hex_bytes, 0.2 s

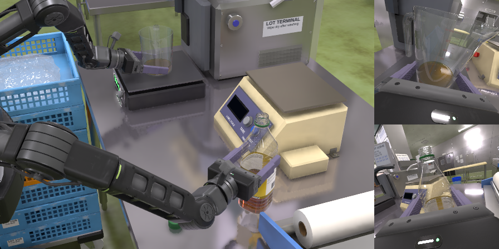R 170 737 990, 62 -1 79, 79 0 -62, 79. L -112 793 1613, 87 31 38, 40 0 -92, 107. Camera 895, -1 55 84, 100 1 0

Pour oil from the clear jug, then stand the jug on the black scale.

800800800800800800510800800800800800800000
